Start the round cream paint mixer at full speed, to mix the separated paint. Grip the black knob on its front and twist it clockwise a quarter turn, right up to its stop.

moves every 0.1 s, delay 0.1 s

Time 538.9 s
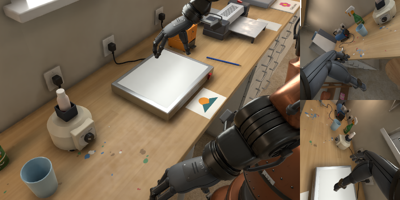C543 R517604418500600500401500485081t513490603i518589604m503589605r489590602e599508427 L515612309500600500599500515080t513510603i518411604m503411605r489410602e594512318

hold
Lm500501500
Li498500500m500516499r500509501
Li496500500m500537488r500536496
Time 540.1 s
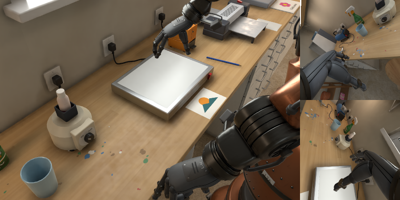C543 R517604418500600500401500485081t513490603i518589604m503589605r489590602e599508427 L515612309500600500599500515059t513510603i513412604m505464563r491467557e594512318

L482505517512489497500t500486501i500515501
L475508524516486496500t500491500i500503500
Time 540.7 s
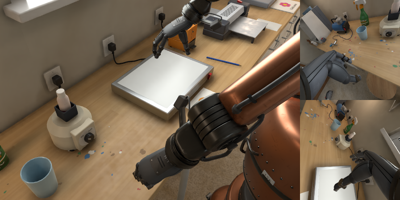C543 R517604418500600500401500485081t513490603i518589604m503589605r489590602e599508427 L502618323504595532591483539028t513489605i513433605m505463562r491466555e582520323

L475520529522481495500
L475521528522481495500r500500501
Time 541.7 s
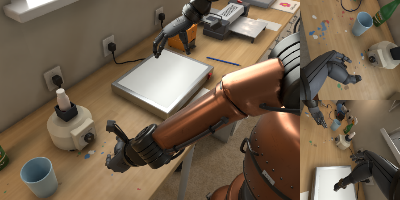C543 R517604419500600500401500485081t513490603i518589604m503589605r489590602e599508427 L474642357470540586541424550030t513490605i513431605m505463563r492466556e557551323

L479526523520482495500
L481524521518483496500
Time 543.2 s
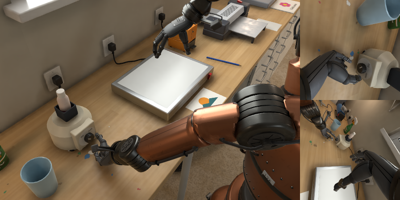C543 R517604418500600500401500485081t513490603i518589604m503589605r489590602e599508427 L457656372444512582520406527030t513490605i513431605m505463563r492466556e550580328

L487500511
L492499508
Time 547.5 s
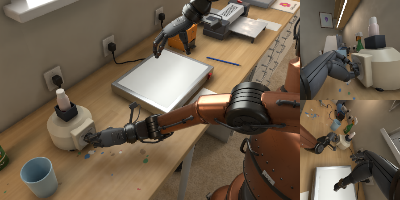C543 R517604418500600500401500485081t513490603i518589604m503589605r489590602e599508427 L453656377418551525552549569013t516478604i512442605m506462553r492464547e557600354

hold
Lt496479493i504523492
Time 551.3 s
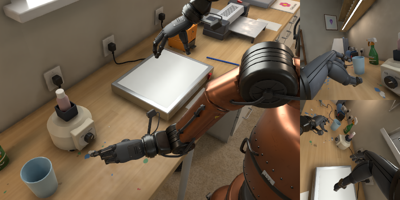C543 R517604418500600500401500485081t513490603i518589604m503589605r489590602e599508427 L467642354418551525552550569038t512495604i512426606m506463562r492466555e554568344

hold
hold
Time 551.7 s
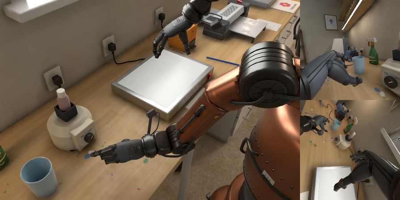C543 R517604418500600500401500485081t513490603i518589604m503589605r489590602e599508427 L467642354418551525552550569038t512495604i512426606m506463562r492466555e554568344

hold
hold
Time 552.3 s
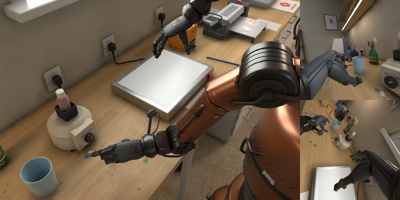C543 R517604418500600500401500485081t513490603i518589604m503589605r489590602e599508427 L467642354418551525552550569038t512495604i512426606m506463562r492466555e554568344

hold
hold
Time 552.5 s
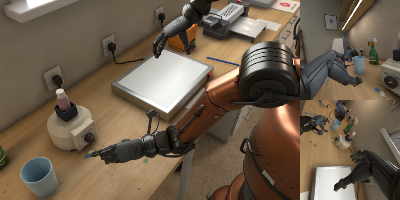C543 R517604418500600500401500485081t513490603i518589604m503589605r489590602e599508427 L467642354418551525552550569038t512495604i512426606m506463562r492466555e554568344

hold
hold
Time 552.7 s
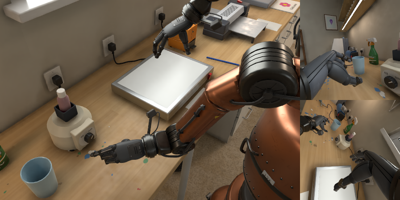C543 R517604418500600500401500485081t513490603i518589604m503589605r489590602e599508427 L467642354418551525552550569038t512495604i512426606m506463562r492466555e554568344

hold
hold
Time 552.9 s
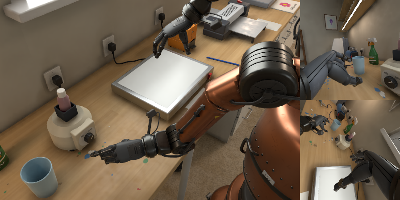C543 R517604418500600500401500485081t513490603i518589604m503589605r489590602e599508427 L467642354418551525552550569038t512495604i512426606m506463562r492466555e554568344

hold
hold
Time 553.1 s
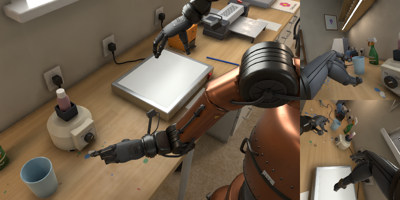C543 R517604418500600500401500485081t513490603i518589604m503589605r489590602e599508427 L467642354418551525552550569038t512495604i512426606m506463562r492466555e554568344

hold
hold
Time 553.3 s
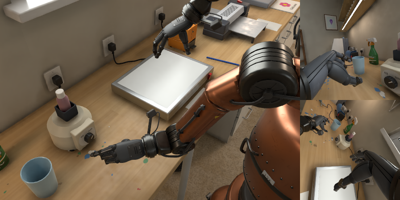C543 R517604418500600500401500485081t513490603i518589604m503589605r489590602e599508427 L467642354418551525552550569038t512495604i512426606m506463562r492466555e554568344

hold
hold
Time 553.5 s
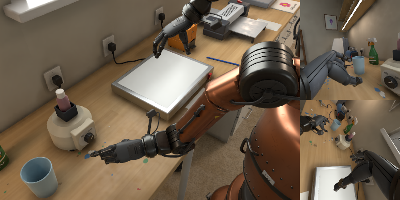C543 R517604418500600500401500485081t513490603i518589604m503589605r489590602e599508427 L467642354418551525552550569038t512495604i512426606m506463562r492466555e554568344

hold
hold
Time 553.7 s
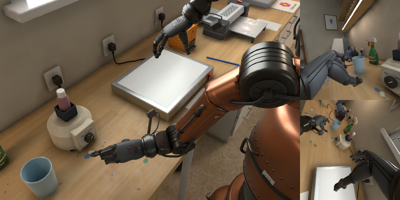C543 R517604418500600500401500485081t513490603i518589604m503589605r489590602e599508427 L467642354418551525552550569038t512495604i512426606m506463562r492466555e554568344

hold
hold
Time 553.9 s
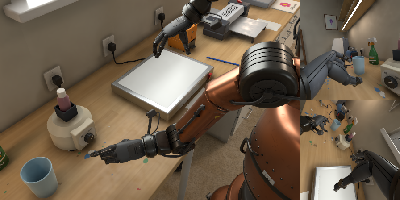C543 R517604418500600500401500485081t513490603i518589604m503589605r489590602e599508427 L467642354418551525552550569038t512495604i512426606m506463562r492466555e554568344

hold
hold
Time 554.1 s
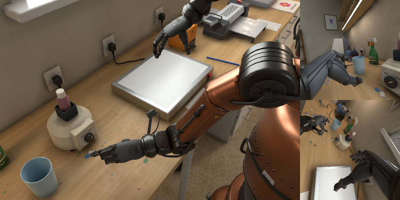C543 R517604418500600500401500485081t513490603i518589604m503589605r489590602e599508427 L467642354418551525552550569038t512495604i512426606m506463562r492466555e554568344

hold
hold
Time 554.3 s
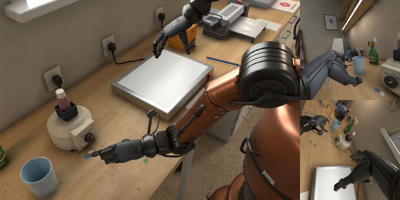C543 R517604418500600500401500485081t513490603i518589604m503589605r489590602e599508427 L467642354418551525552550569038t512495604i512426606m506463562r492466555e554568344

done
